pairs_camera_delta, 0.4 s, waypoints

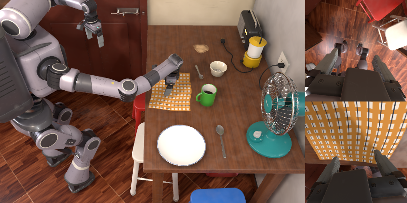R 72 -86 1551, -18 51 84, 6 86 -51, 94. L -318 -340 1594, 0 67 75, 70 53 -47, 94. Camera 1166, 0 -67 -75

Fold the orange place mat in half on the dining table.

R: position x=+28 y=-27 z=+21 rotation rx=-8.6 ry=+7.2 rz=-2.3 | L: position x=+0 y=+0 z=+0 rotation rx=-0.1 ry=+0.0 rz=+0.0
